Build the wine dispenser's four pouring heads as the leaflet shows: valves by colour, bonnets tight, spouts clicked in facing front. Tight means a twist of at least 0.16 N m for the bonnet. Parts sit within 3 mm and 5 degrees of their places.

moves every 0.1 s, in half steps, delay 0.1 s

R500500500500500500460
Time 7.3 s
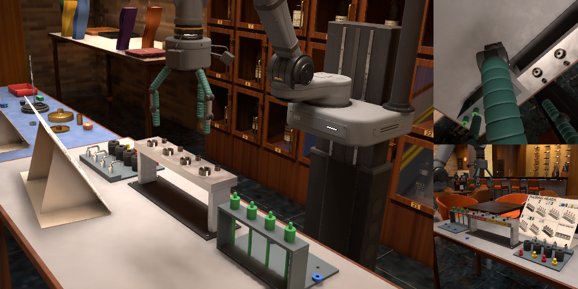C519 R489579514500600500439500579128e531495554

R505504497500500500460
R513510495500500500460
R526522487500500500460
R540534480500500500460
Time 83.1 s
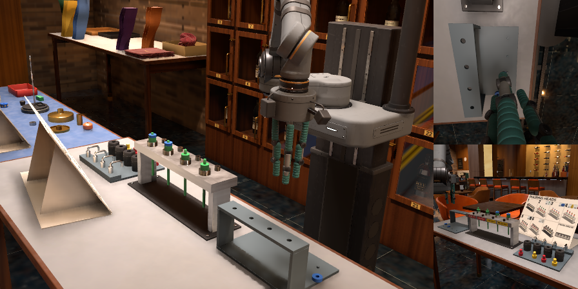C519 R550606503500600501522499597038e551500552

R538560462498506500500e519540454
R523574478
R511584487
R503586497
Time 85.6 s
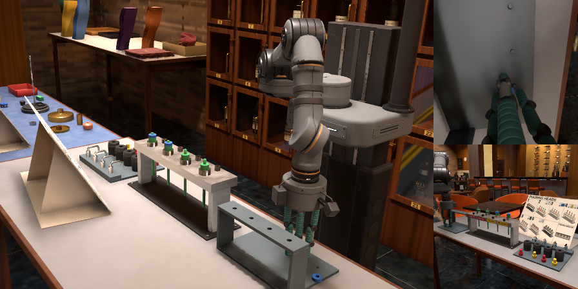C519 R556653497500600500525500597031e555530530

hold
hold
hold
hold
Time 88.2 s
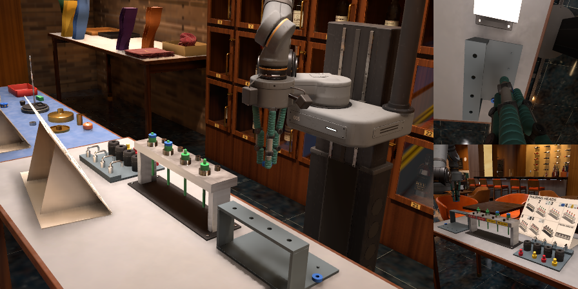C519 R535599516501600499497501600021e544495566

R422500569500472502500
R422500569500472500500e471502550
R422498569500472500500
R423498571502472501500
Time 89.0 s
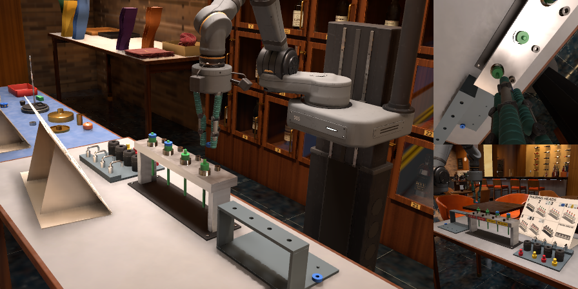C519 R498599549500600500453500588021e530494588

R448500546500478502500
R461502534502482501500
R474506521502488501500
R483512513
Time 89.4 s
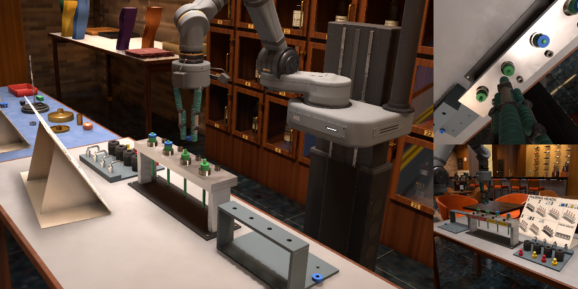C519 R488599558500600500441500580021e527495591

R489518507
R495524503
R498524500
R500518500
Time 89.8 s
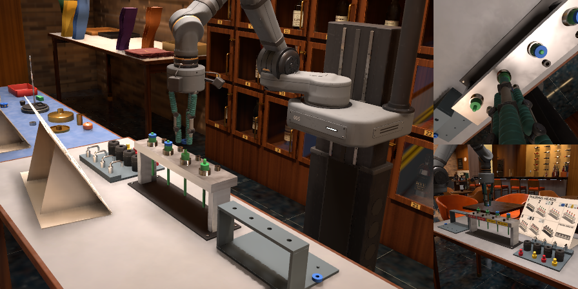C519 R485604560500600500439499579021e523497591

R502510500
hold
hold
hold
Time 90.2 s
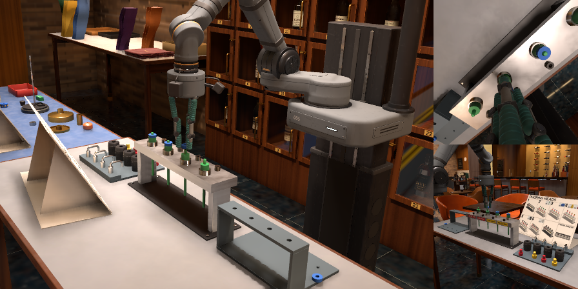C519 R485606560500600500439499579021e523498590

R500502500
R500504500
R500508500
R500510500
R500508500
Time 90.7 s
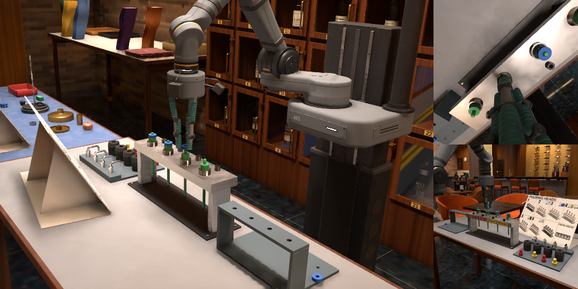C519 R485607560500600500439499579021e522498590

R500508500
R500510500
R500512500
R500512502
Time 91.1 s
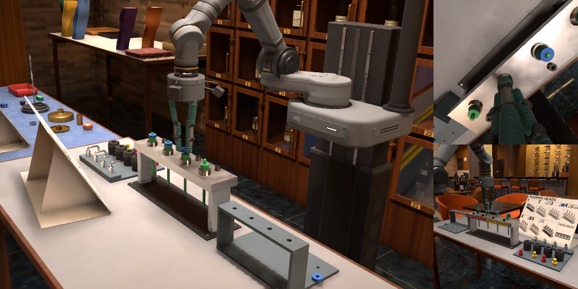C519 R485609560500600500439499579021e522499589

R500510502
R500506500
hold
hold
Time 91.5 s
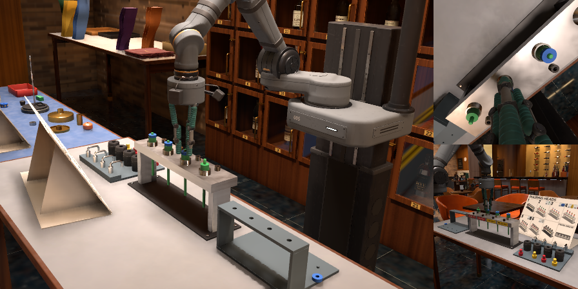C519 R485610560499600500439499579021e521500589

R500502500500498498516
R500500500
hold
R500498502
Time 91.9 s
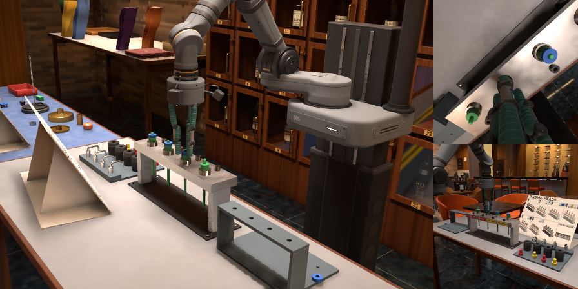C519 R485611560500600500439500579029e521500589

R500498502
hold
hold
R500488500
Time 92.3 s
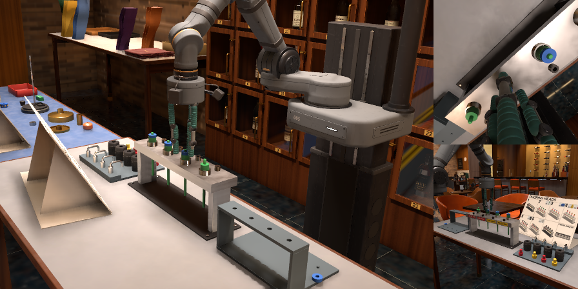C519 R485610560500600500439500579038e521500589

R501476498
R506464492
R514458482500502500500
R532472461500506500500
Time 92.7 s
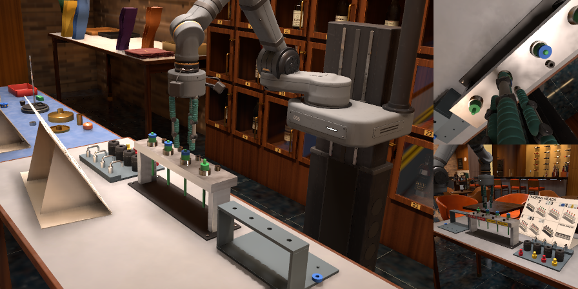C519 R487603559500600500439500579038e525497590

R551492442500510500500
R567500430500512500500
R574500424500512500500e528500464
R576500423500512500500
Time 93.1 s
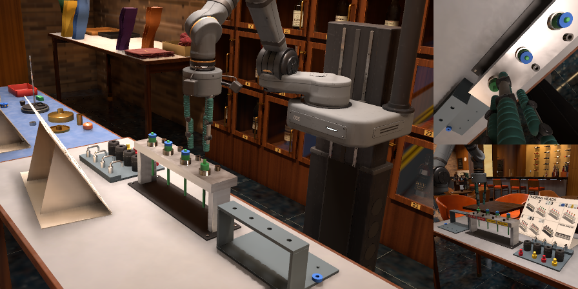C519 R500602544499600500446500584038e531495583

R576502425500512498500
R575504421500510498500
R573504420500510498500
R574502426500512500500
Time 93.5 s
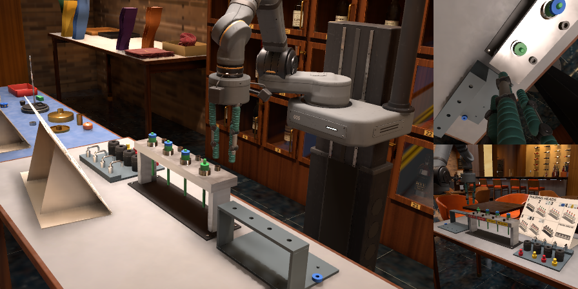C519 R515602529500600500452499588038e535496575

R575502428500512500500
R575504428498510499500
R574504424498510499500
R572502424500512500500
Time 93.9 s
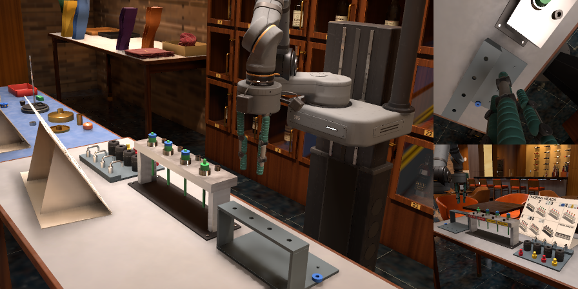C519 R531603513500600500460500592038e541497563

R574500424500512500500
R576502423498510499500
R574502426498510499500e534524446
R572506426498514500500
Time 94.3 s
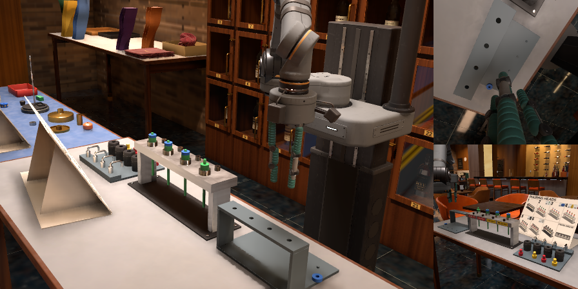C519 R550603494500600501470499595038e551502546

R568514427498514500500
R558536436498510500500
R543558450498506500500
R525576467
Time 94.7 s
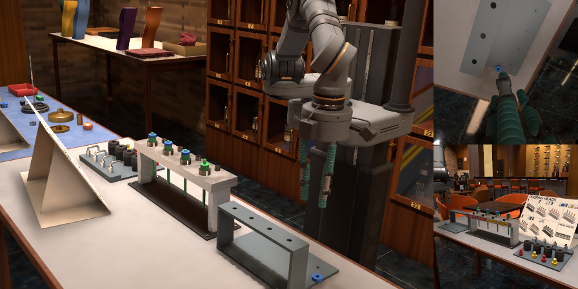C519 R562609481499600501477499597038e557508535

R514586480498500499500
R506590492
R504588499
R500588502
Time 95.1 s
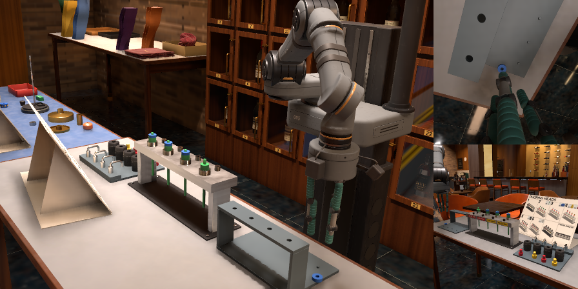C519 R565628477500600501478499598038e560519526

R496588501
R494582500
R494568500e496550491
R496548501
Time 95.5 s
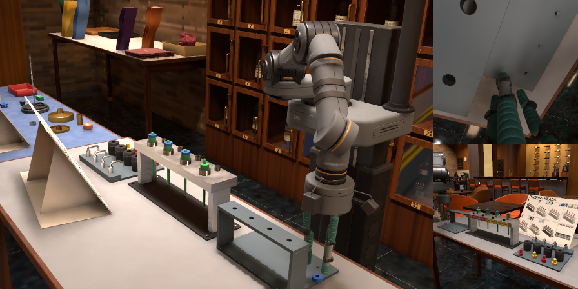C519 R564648477500600501478499598038e560533519

R498528500
R500512500
hold
R500500500
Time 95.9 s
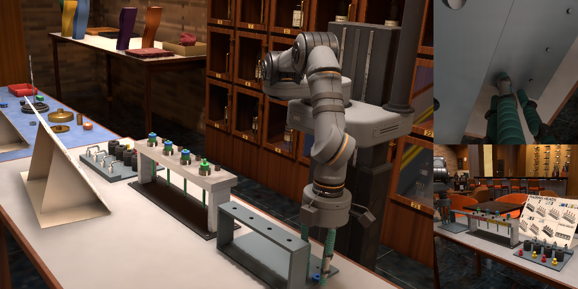C519 R564652477500600500478500598038e560536519

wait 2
R500502500
R500506500
R500506500
R500506498
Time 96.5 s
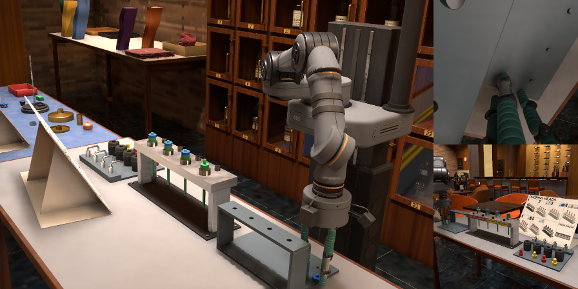C519 R564652477500600500478500598038e560536519

hold
hold
hold
R500500502500500500479
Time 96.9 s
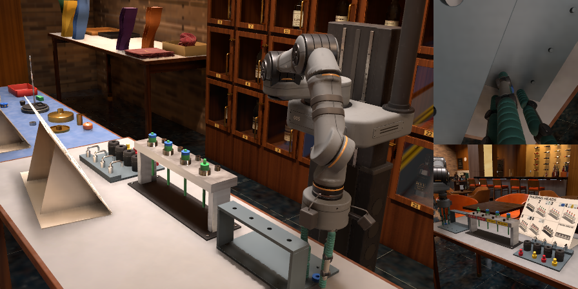C519 R564653477500600500478500598038e560537518

hold
hold
hold
hold
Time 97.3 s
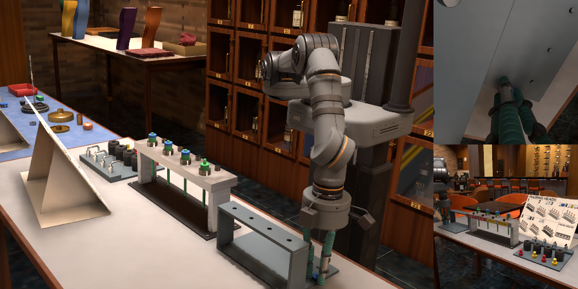C519 R564653477500600500478500598022e560537519

hold
R500500500500500500494
hold
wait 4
R500488500
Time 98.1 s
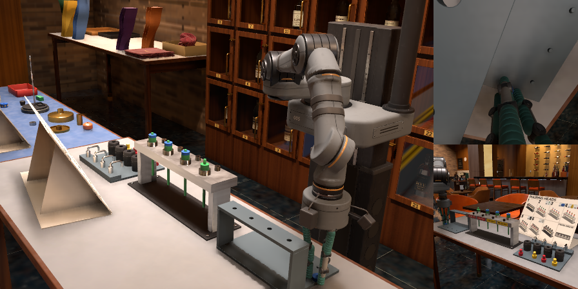C519 R564653477500600500478500598021e560537519

R500476500
R500466500
R500460498
R502452500
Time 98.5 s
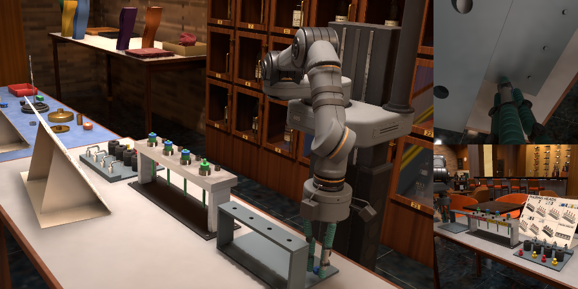C519 R564646477500600499478500598021e560532521

R502442500
R500426500
R497418505
R499410504
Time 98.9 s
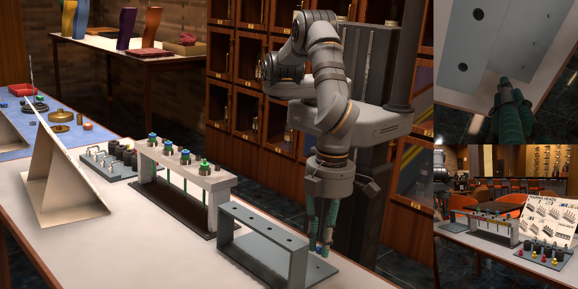C519 R564630477500600499478501598021e559521525

R500404502
R502402501
R499406502
R482418519502498500500
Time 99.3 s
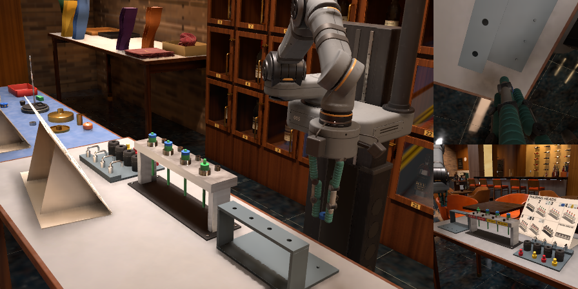C519 R564612478500600499478501597021e559512530

R462434536502494500500
R441464554502488500500
R430488565502486501500
R429498569502486500500
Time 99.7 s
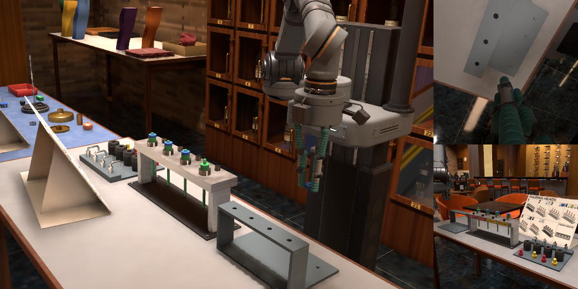C519 R555600487500600500472500596021e555504540

R431500571502486500500
R431498571500486500500
R429496571500488502500
R428496574502488501500
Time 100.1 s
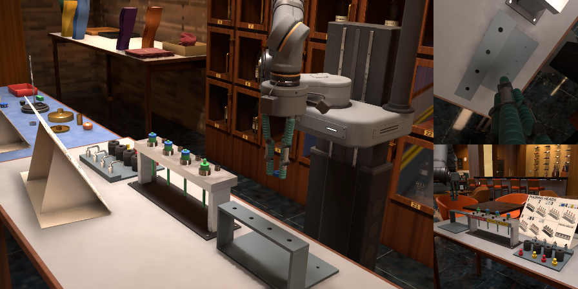C519 R537600504500600499461501592021e545498557

R428498574502486500500
R427500572502486500500
R429502571502488500500
R427500570500488502500
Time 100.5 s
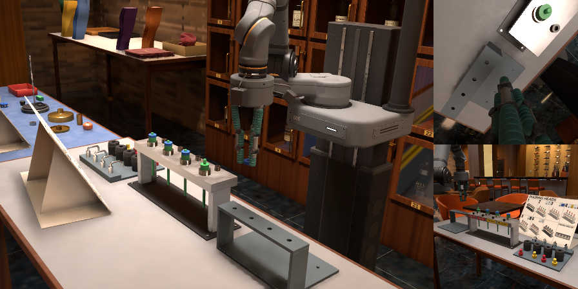C519 R523599519500600500452500588021e540496566

R429498569500486502500
R431498569502486500500
R436498564502488500500
R449500550500490502500e482506533
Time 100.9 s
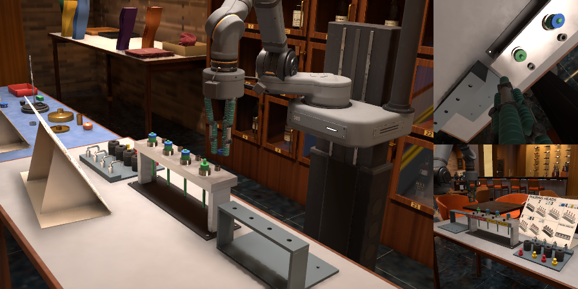C519 R508599534501600500443501582021e534495576

R462502538500492502500
R476506527500494502500
R483512515
R489518507
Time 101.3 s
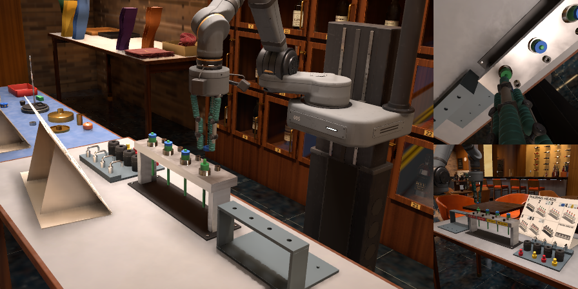C519 R500601542500600500439500579021e530496582

R495522503
R499522502
R500520500
R500512500
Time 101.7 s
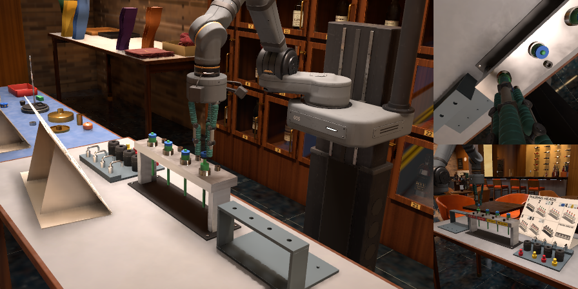C519 R499605542500600500439500579021e529497581

hold
hold
R502500500
R502502500
R502504500
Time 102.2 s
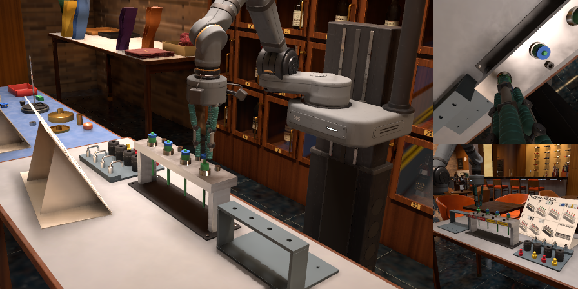C519 R499606542499600500439500579021e529497580

R502506500
R500508500
R500510500
R500514500
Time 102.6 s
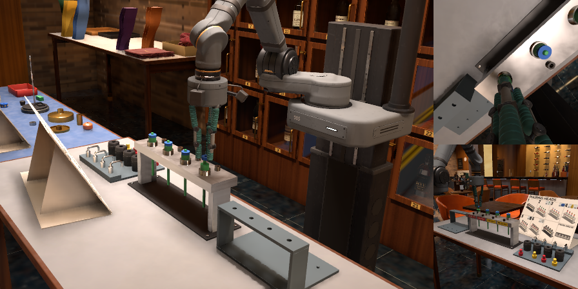C519 R500606542499600500439500579021e529498580

R500520500
R500524500
R500526500
hold
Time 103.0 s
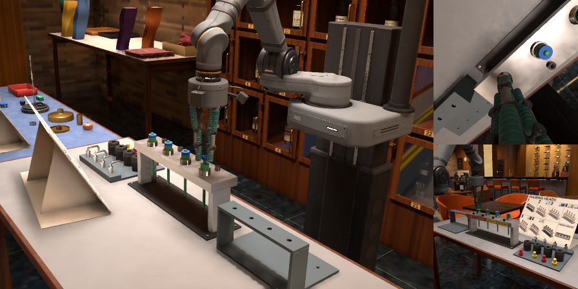C519 R500608542499600500439500579022e528498579

hold
hold
R498508500
R498504500
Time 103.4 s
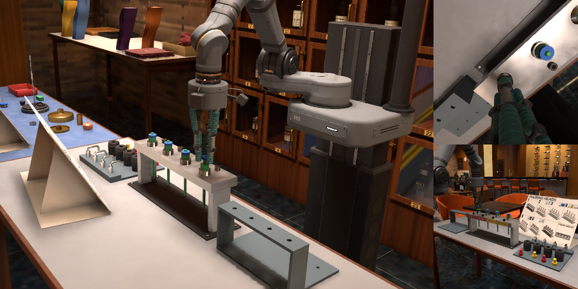C519 R500609542499600500439500579021e528498579

R498500499
R498498500
hold
R500498500500500500515
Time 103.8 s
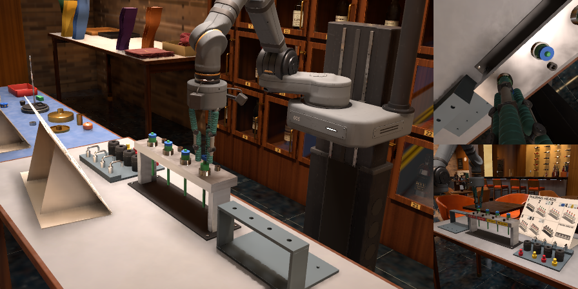C519 R499608542500600500439500579021e528498580

R500500498500500500507
R500500498
hold
hold
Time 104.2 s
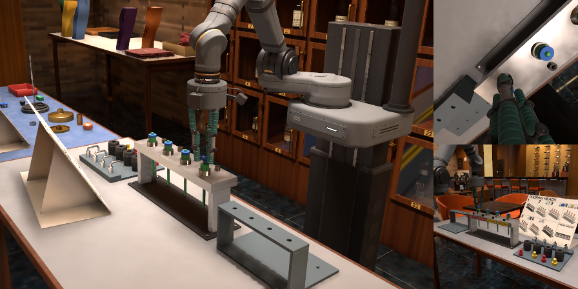C519 R499608542500600500439500579029e528498579

hold
hold
R502500500500500500491
hold
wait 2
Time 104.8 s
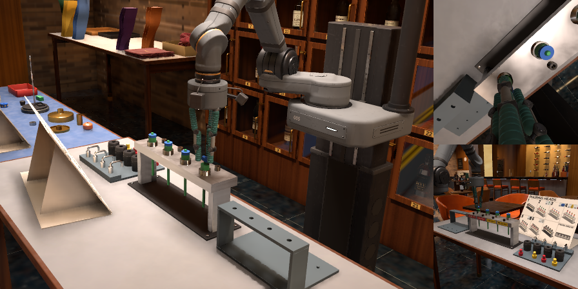C519 R500608542500600500439500579023e528498579

hold
hold
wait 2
R500500500499500496500
R498500500500500490500
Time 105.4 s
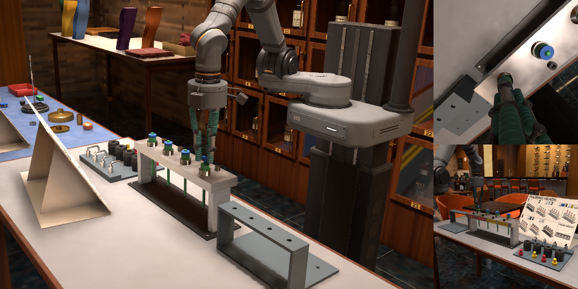C519 R500608542500600500439500579023e528498579

R498500500500500485500
R498502500500500482500
R498502500499500478500
R496500501499500478500
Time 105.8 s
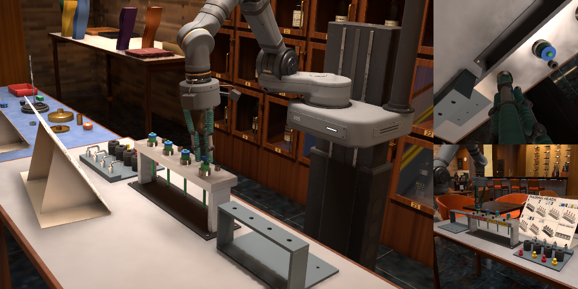C519 R499608542512599500439508579023e524500578

R496500499500500477500
R498502499500500477500
R500502500499500478500
R500502500499500478500
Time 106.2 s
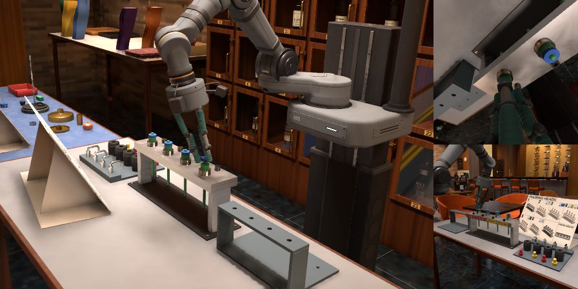C519 R499608542532595499442520579023e513507575

R498502500499500480500
R498502499500500484500
R500502500500500492500
R500502502501500496500
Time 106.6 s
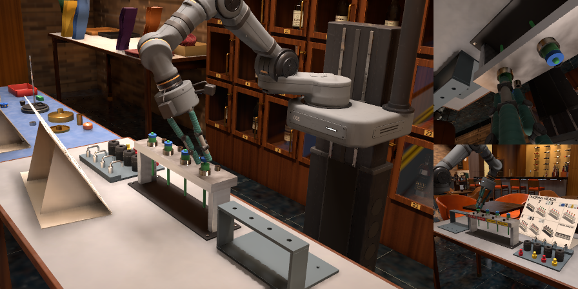C519 R498609542543590499445527579023e508511574

R500502502
hold
hold
hold
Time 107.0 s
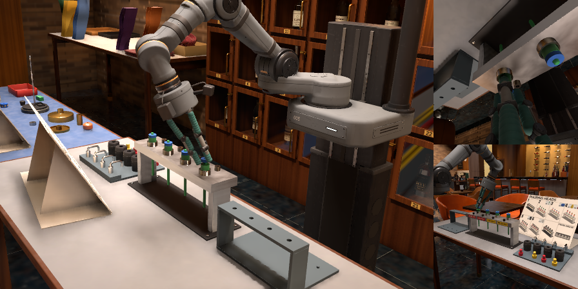C519 R498609542544590499445527579023e507512573

R500502500
R500504500
hold
R500502500500500500514
R500500500500500500513
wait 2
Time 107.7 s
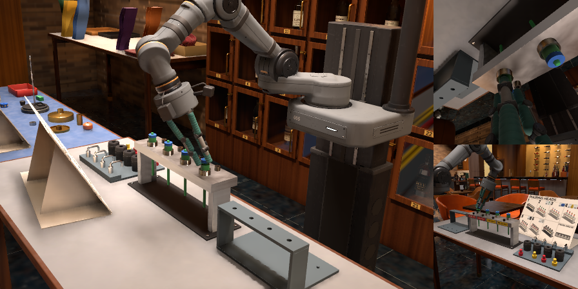C519 R498609542544590499445527579023e506513573

hold
hold
hold
hold
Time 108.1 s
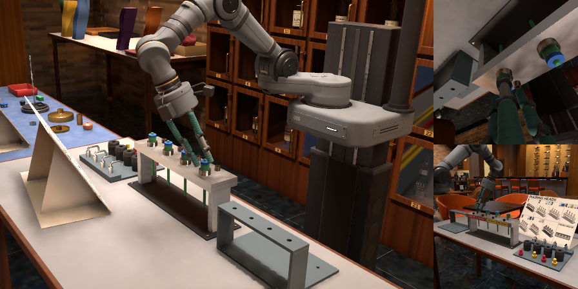C519 R498609542544590499445527579036e506513573

hold
hold
R498490500
R496478501
R494468501
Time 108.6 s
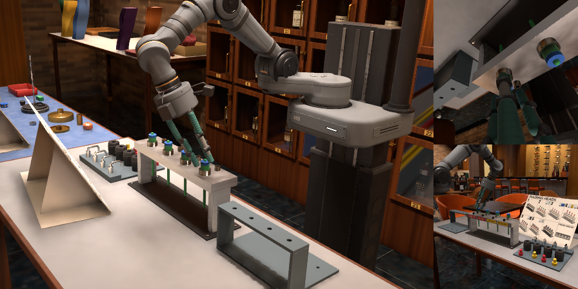C519 R498609542544590499445527579036e507512573

R495462503500500502500
R495470514500500508500
R496480526500500516500
R498486540500500525500
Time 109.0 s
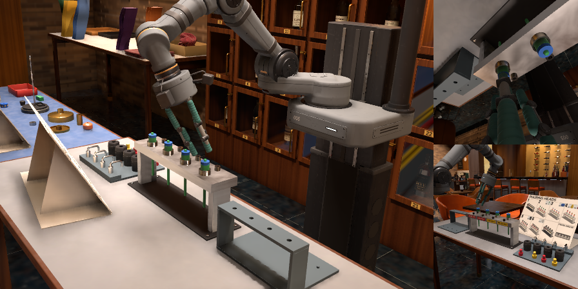C519 R497602543541591499444526579036e509508576

R500490548501500529500
R498490550501500531500
R496490550502500532500
R497490546501500529500
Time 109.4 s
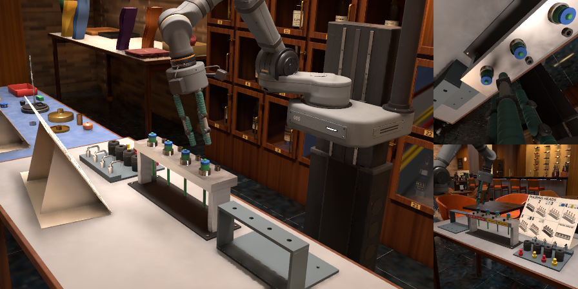C519 R496599553521598499440513579036e521498586

R497490538502500524500
R499492527502500516500
R500496516500500510500
R500500508
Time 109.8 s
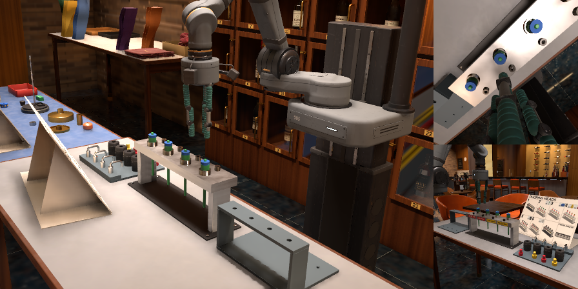C519 R496597562502600500439502579036e532492595

hold
hold
hold
B500499500
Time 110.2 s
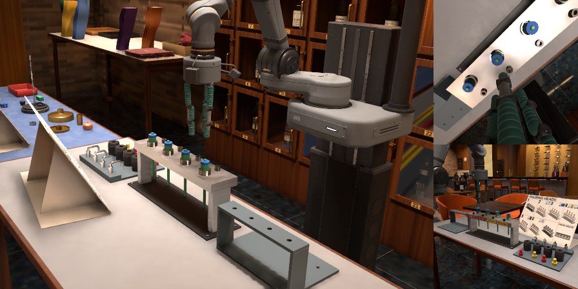C519 R496597563500600499439500579036e533492596

B500493500
B500481500
B500468500
R496500507500500500500 B500456500
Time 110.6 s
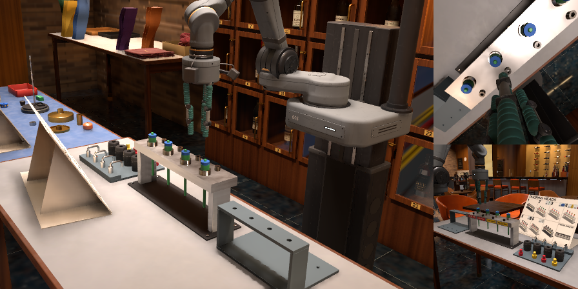C519 R494597565500600500439500579036e531492599

B500447499
B500441499
B500438500
B500439500
